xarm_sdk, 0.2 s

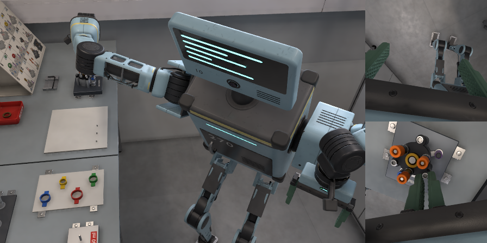R -4 -782 89, 20 3 -98, -27 -96 -8, 8. L 319 292 244, 0 0 -100, 0 -100 0, 110. Base. Camera 909 260 951, -65 -38 -66, -53 85 3
right.set_servo_cartesian([-3.6, -781.9, 88.9, -175.4, -10.5, -16.3])
right.set_gripper_position(61)
left.set_servo_cartesian([318.7, 292.0, 243.9, 180.0, 0.0, 0.0])
left.set_gripper_position(850)
base.move(0.0, 0.0, 0.0)

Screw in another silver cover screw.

right.set_servo_cartesian([-3.6, -781.9, 87.4, -176.0, -11.0, -9.9])
right.set_gripper_position(177)
left.set_servo_cartesian([318.7, 291.8, 244.0, 180.0, 0.0, 0.0])
